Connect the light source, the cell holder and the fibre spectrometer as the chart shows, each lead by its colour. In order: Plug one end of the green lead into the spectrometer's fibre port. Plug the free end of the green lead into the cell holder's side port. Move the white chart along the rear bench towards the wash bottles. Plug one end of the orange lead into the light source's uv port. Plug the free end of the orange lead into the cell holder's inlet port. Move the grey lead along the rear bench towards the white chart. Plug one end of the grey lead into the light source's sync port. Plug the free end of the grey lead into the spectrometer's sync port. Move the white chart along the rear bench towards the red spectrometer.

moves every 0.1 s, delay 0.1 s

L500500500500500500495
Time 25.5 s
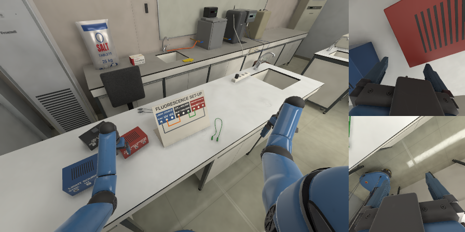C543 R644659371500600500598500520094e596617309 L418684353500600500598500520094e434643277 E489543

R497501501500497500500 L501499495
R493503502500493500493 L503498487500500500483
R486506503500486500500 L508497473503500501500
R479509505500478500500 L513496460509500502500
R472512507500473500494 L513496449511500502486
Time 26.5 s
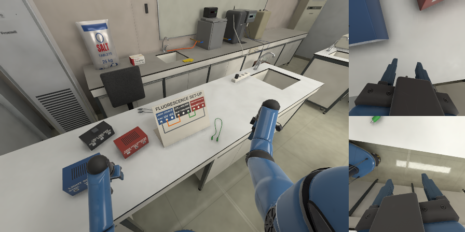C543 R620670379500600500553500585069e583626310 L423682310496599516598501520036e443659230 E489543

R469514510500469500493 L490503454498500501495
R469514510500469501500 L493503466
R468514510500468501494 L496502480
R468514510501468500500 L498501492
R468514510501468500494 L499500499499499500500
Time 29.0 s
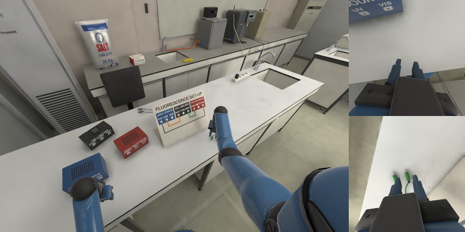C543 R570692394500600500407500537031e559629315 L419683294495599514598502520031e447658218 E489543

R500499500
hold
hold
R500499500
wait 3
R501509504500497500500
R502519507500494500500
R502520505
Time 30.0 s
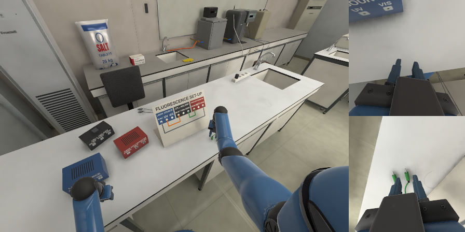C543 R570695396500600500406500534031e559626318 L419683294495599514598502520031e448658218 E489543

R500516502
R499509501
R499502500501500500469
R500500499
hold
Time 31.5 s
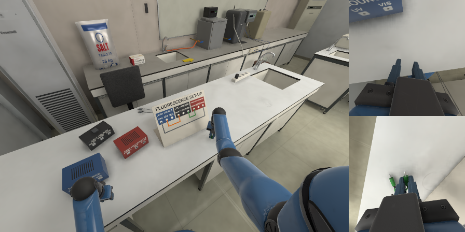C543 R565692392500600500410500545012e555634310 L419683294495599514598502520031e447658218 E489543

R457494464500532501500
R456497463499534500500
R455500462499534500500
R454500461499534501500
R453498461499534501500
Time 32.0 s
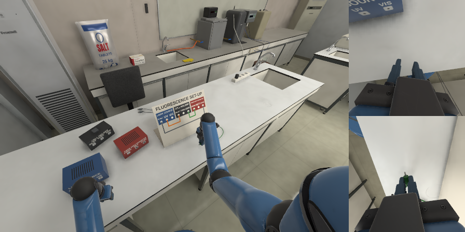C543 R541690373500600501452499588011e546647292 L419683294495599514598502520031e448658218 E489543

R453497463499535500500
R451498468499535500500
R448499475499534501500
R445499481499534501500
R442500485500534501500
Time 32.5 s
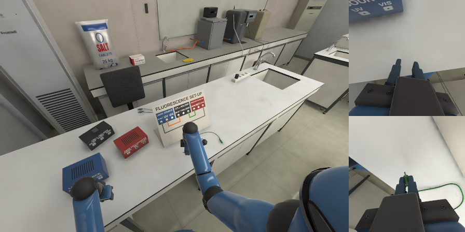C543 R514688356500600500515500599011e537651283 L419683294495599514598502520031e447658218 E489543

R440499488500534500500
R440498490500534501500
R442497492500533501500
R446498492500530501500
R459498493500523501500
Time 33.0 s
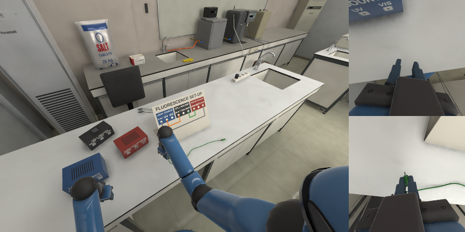C543 R482688350501600500571499570011e524647285 L419683294495599514598502520031e448658218 E489543

R474499495500515501500
R488499497
R497499499500502500500
hold
hold
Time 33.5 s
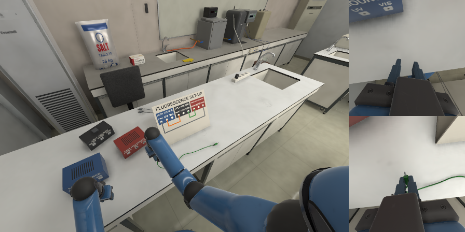C543 R472687348500600500583500555011e520645286 L419683294495599514598502520031e447658218 E489543

B500500501
B502503511
B505508528
R499500500 B507513543
B508515550
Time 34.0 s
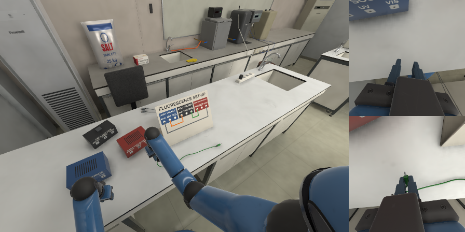C543 R472687348500600500583500555011e517645287 L418683294495599514598503520031e445658217 E489543

B508514546
B506510532
B502504514
hold
hold
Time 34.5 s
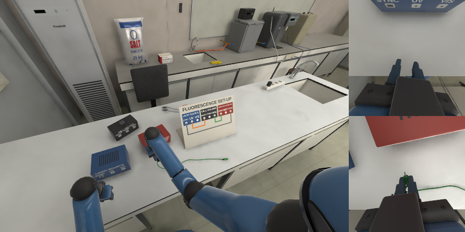C543 R474687348501600500583499555011e523645286 L420684294496599514598501520031e450658218 E489543

hold
hold
hold
hold
hold
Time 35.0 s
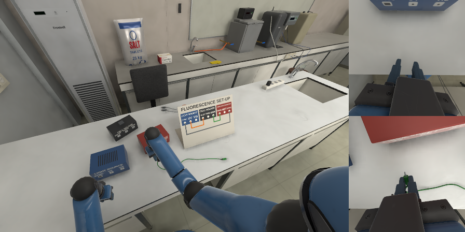C543 R473687348500600500583500555011e521645286 L419684294495599514598502520031e448658218 E489543

hold
hold
hold
hold
R486509519
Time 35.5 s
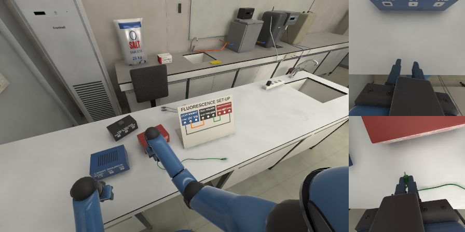C543 R472687348500600500583500555011e520645286 L419683294495599514598502520031e447658218 E489543

R476515535
R483510527
R494503510500500501500
R500500501
hold
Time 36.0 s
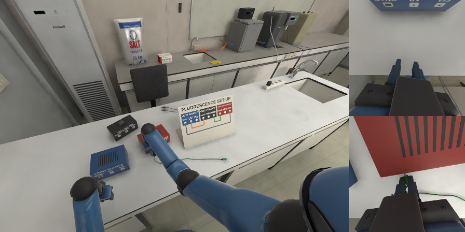C543 R466692358500600500583500556011e515637294 L419684294495599514598502520031e448658217 E489543

hold
hold
R499501500
hold
hold
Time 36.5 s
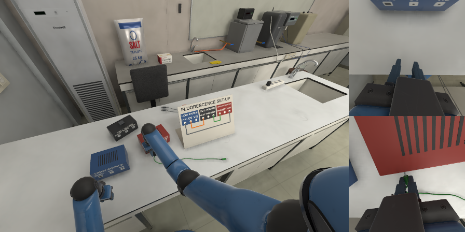C543 R466692358500600500583500555011e515638294 L419683294495599514598502520031e448658218 E489543

hold
hold
R495501504
R491502509
R494501507
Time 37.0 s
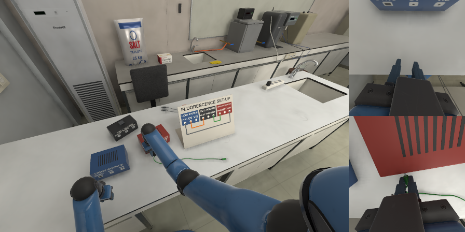C543 R464692359500600500583500555011e512635297 L419683294495599514598502520031e447658218 E489543

R498500502
hold
hold
hold
R500500500
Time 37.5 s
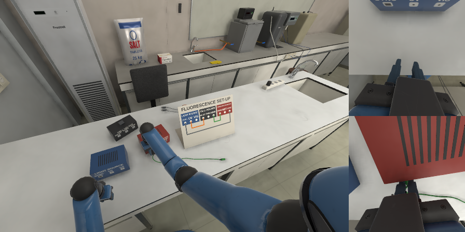C543 R463692360500600500583500555011e512635297 L419683294495599514598502520031e447658218 E489543

R500501501
R500502502
R499502503
R498500504501500500500
R498499504
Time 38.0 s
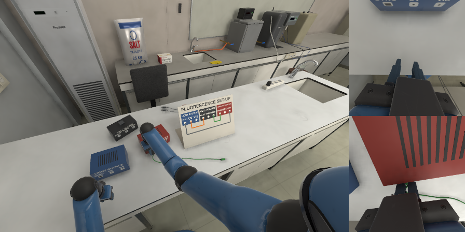C543 R463693361500600500583500555011e512634298 L419683294495599514598502520031e448658218 E489543

R497500505
R496500505
R495500507
R494500508
R493501509
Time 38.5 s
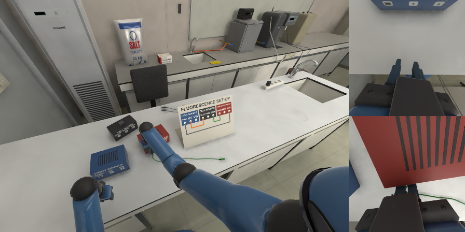C543 R462693363501600500583500555011e510631301 L419683295495599514598502520031e447658219 E489543

R499501502500500500500
R498501502501500501500
hold
hold
R498501502
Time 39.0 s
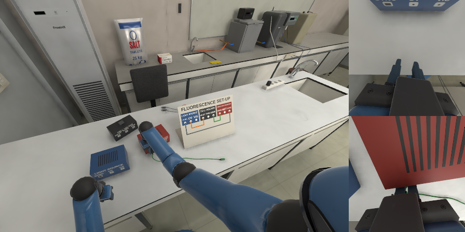C543 R462693363501600499583500555011e510631300 L419683294495599514598502520031e447658218 E489543

hold
hold
R498501501501500501500
R499501501
hold
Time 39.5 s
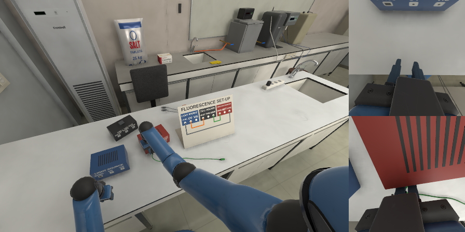C543 R462693363501600500583500555011e510632300 L419683294495599514598502520031e447658218 E489543

hold
hold
hold
R498500502
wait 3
R498501502
R498501503
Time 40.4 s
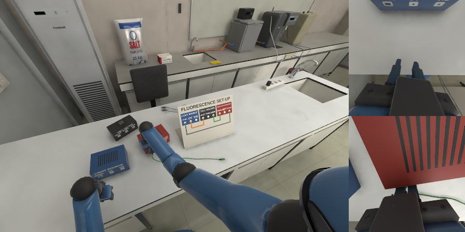C543 R462693363501600499583500555011e510632300 L419683294495599514598502520031e447658218 E489543

R497500502
hold
R498500502
R498499503
hold
R499500503
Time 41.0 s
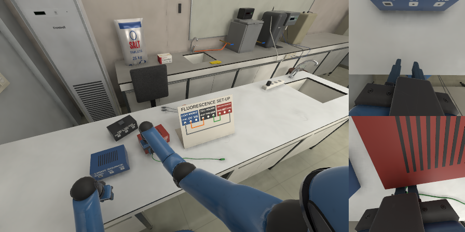C543 R462693363501600499583500555011e510632300 L419683294495599514598502520031e447658218 E489543

hold
R499501504
hold
R498502503502500501500
hold
R498502503
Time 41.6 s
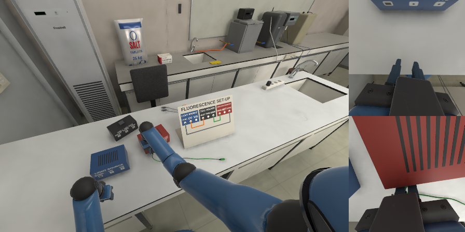C543 R462693363500600500583500555011e510632300 L419683294495599514598502520031e447658218 E489543

R497503503
R497502502
hold
R496501501
hold
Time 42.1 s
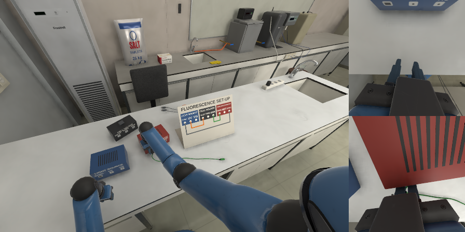C543 R462693363500600500583500555011e510632300 L419683294495599514598502520031e447658218 E489543

R496500501
R496499501
R497498501
hold
R496497502
R497497503
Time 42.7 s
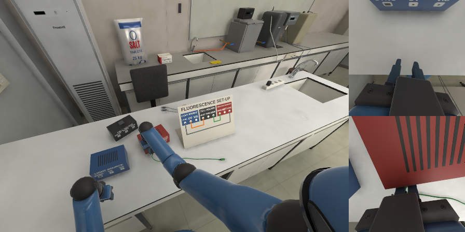C543 R462693362501600500583500555011e510632299 L419683294495599514598502520031e447658218 E489543

R498496503
hold
R498497504
R499497504
R500497505
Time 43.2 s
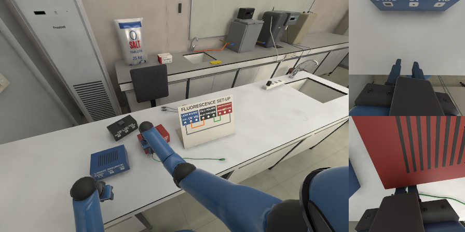C543 R463693363501600499583500556011e511632300 L419683294495599514598502520031e447658218 E489543

hold
R500499505
hold
R500500506
R500501505
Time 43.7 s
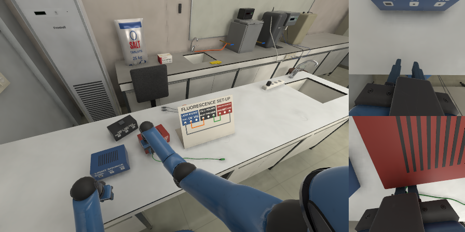C543 R463693363500600499583500556011e511632300 L419683294495599514598502520031e447658219 E489543

R500502505
hold
R500503504
R499504504
R499504503
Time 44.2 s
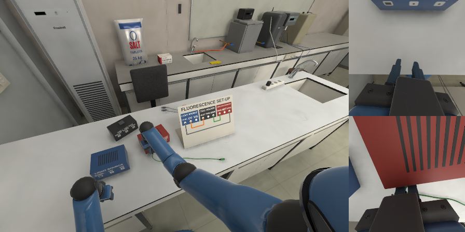C543 R462693363500600500583500556011e511632300 L419683295495599514598502520031e447658219 E489543

R498504503
R497505502
R497504501
hold
R497502501
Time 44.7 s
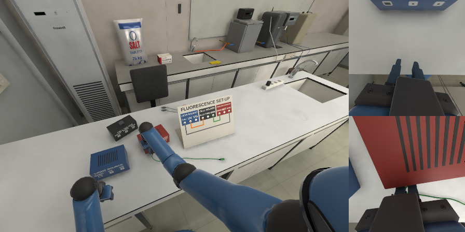C543 R462693363500600501583500555011e510632300 L419683294495599514598502520031e447658218 E489543

R497501501
R498500502
R498499502501499500500
R499498502
R498497503501500500500
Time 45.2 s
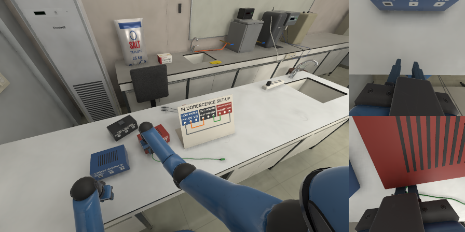C543 R462693363501600500583499556011e511632299 L419683294495599514598502520031e447658218 E489543

R498497503501500500500
hold
hold
R498496503
R498495503
hold
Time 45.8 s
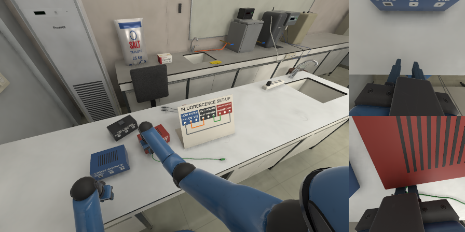C543 R463693362502600500583499556011e510632299 L419683294495599514598502520031e447658218 E489543

R498494504
R499492504
R499492505
hold
R499495504
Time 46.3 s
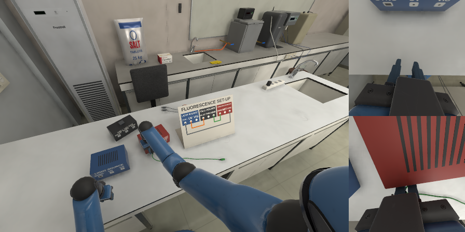C543 R463692363502600499583499556011e510631300 L419683294495599514598502520031e448658218 E489543

R500496502502500502500
R500497501
R500496501501501502500
R499497502500501502500
R498498503
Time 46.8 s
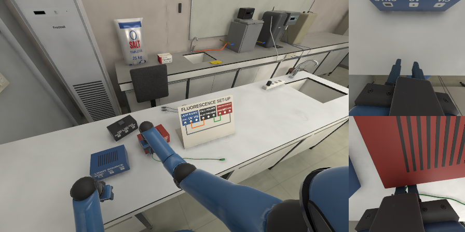C543 R462693362500600498583501556011e511632299 L419683294495599514598502520031e448658218 E489543

hold
R497499503501500502500
hold
R497500503
hold
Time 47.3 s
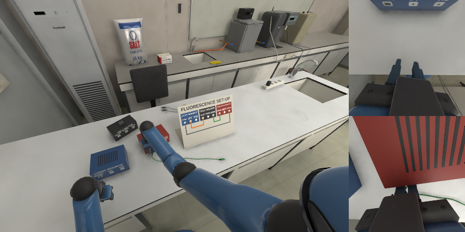C543 R462693363499600498583502556011e510632300 L419683294495599514598502520031e447658218 E489543

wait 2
R498500503
R498499504
R499499504
R499500504
R500500504
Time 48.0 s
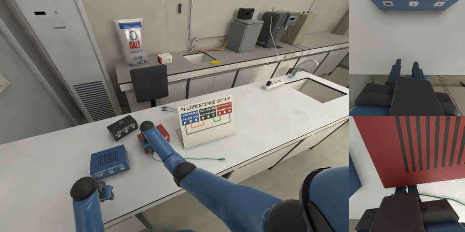C543 R462693363498600498583503556011e511632301 L419683294495599514598502520031e447658218 E489543

R501499505
R502500506
R503501506
R504501507
hold
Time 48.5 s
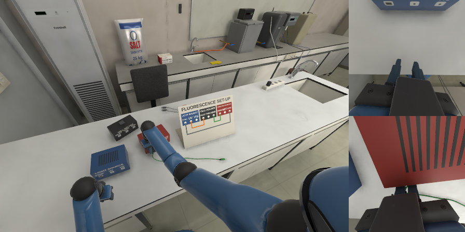C543 R463693364497600498582503557011e512632301 L419683295495599514598502520031e448658219 E489543

R505502507501502500500
R503502506500502501500
R501502505499502502500
R500501504500502502500
R499501503
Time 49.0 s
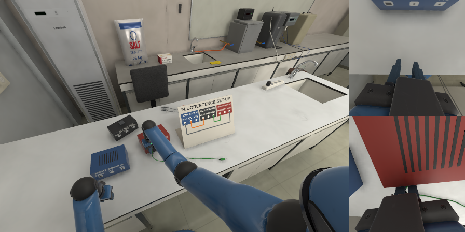C543 R462693363494600496582507556011e512632301 L419683294495599514598502520031e448658219 E489543

R498500502
R498499502
R497499502
R497499502500500501500
hold
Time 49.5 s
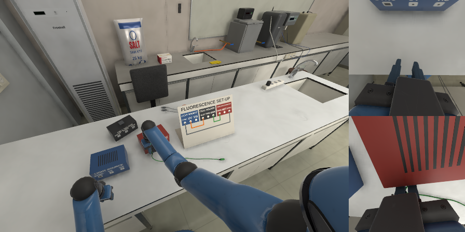C543 R462693363495600495583507555011e511632301 L419683294495599514598502520031e447658218 E489543

R497499502501500501500
R497500502
R497501502
R497502502
hold
R496504501
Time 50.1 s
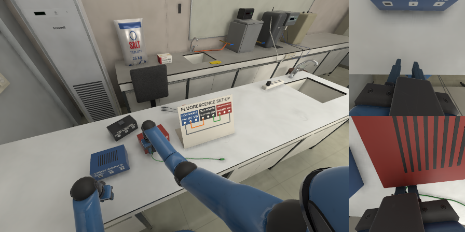C543 R462693363495600496583507555011e511632301 L419683294495599514598502520031e447658219 E489543

R496505501
R497506501
R496507501
R497506501
R498504501
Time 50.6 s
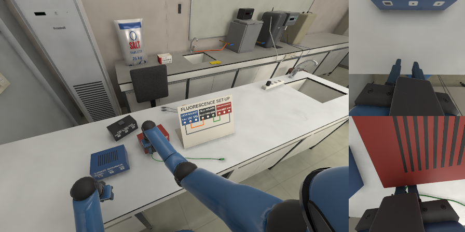C543 R461693363494600497583507555011e511632301 L419683295495599514598502520031e447658219 E489543

R498502501500499499500
R499500502
R499499502
R499498502501500500500
hold
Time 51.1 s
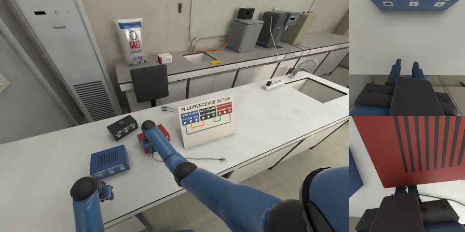C543 R462693363496600496583506556011e512632300 L419683294495599514598502520031e447658218 E489543

hold
R498498503
hold
R498499502
R497499502
R496499502
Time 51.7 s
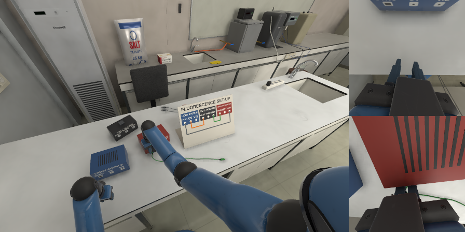C543 R462693363496600496583505556011e511632301 L419683294495599514598502520031e447658218 E489543

R496500502
R495500501
R494500500
R493500500
R492500499
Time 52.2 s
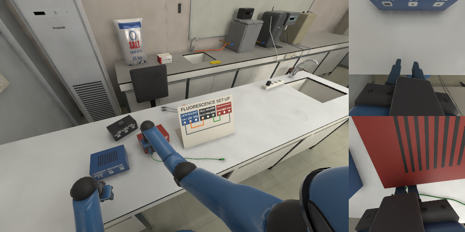C543 R461693363497600497583505555011e510631300 L419683294495599514598502520031e447658218 E489543

R491500498
R490500497
R492499498501498501500
R494499500502498500500
R496499501502498498500
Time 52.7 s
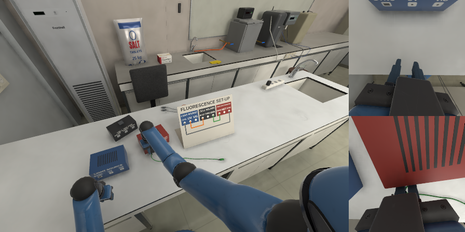C543 R461693362498600498584502554011e510632299 L419683294495599514598502520031e447658218 E489543

R498499502503499498500
R499499503503499498500
R499499504503499498500
R500499505
R500499505502499500500
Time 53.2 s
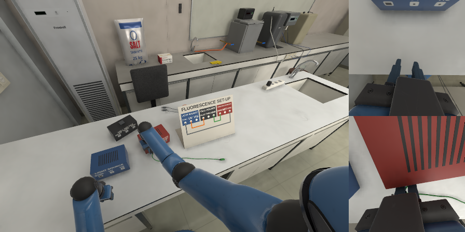C543 R463693363503600501583497555011e510631300 L419683294495599514598502520031e447658218 E489543

R500499504
hold
R499499504501501501500
R499498504
R499497504
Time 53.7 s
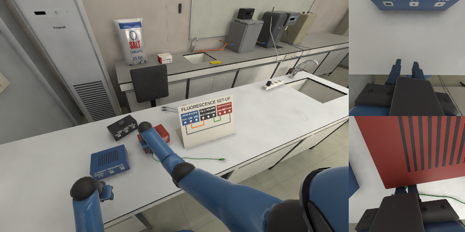C543 R462693363503600501583497556011e510631300 L419683294495599514598502520031e447658218 E489543

R499497503
R498496503
R498494504
R498493503
hold
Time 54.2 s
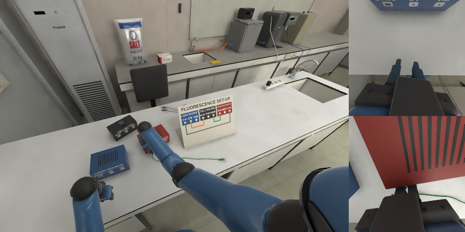C543 R462692362504600500583497556011e509631299 L419683294495599514598502520031e448658218 E489543

R497492503
R497495504502500502500
R497498504
R498498504502500502500
R497498504501500502500
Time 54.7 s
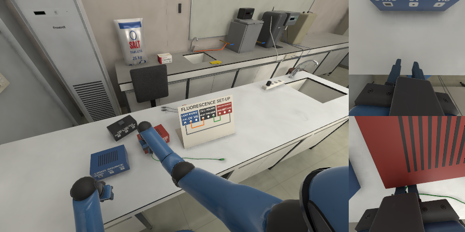C543 R462693363503600500583498556011e509631300 L419683294495599514598502520031e447658218 E489543

hold
R496499505
R496499505501500501500
hold
R496499505501500501500
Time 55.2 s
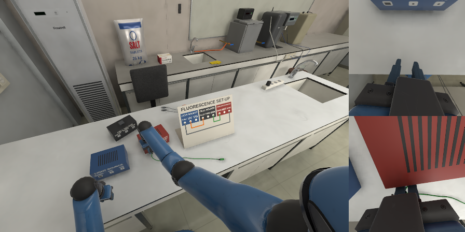C543 R461693364502600499583499556011e509630302 L419683294495599514598502520031e447658219 E489543

R496499505500500501500
hold
R497499504
hold
hold
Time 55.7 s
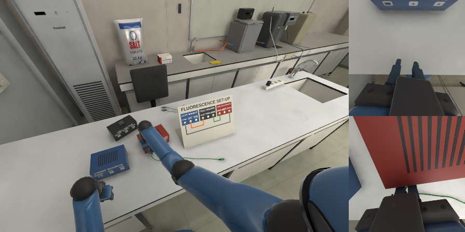C543 R461692363502600498583499556011e509630302 L419683294495599514598502520031e447658218 E489543

R497499503
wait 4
R498499503
hold
hold
hold
R497499504
